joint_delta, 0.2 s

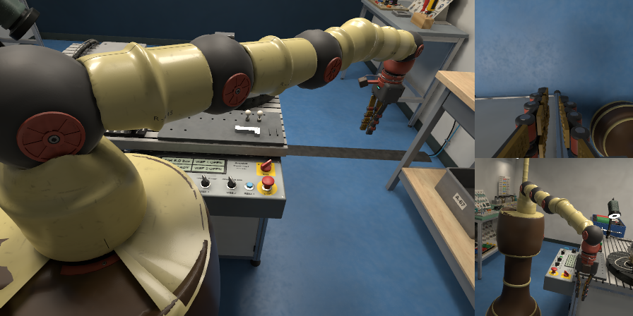R joints 64 94 -9 17 0 77 39, 406 -785 966, 0 0 -100, -97 23 0, 14. Torso joints 408. Base. Camera -250 -154 1505, 72 -18 -67, -21 -98 4

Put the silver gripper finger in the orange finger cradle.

R500515483495500507500487 B500500500
